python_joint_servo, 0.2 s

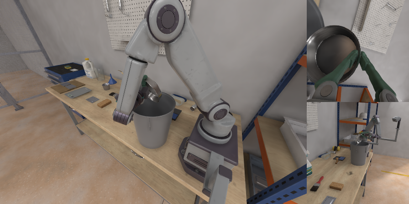R joints -44 34 126 -70 105 -115, 325 40 392, 35 -93 13, 5 16 99, 2. Camera 49 386 566, 45 -69 -56, -84 -55 0
arm.servo_j([-0.770, 0.596, 2.195, -1.228, 1.832, -2.004])
arm.gripper.move(0.002)

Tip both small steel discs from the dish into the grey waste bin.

arm.servo_j([-0.769, 0.599, 2.196, -1.230, 1.836, -2.005])
arm.gripper.move(0.000)
